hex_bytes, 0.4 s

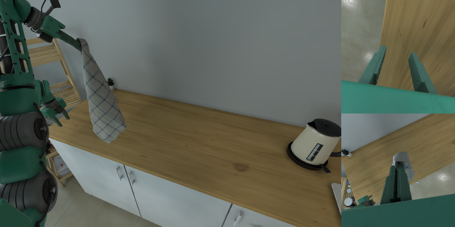R -357 219 688, 49 73 48, 78 -13 -61, 2. L -633 665 751, 3 100 9, 35 -10 93, 48. Base. Camera 1655, -2 63 77, 100 3 0

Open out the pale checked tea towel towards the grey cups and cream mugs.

80D8298377D47FA7F8FFF80080080080080080088D800800800
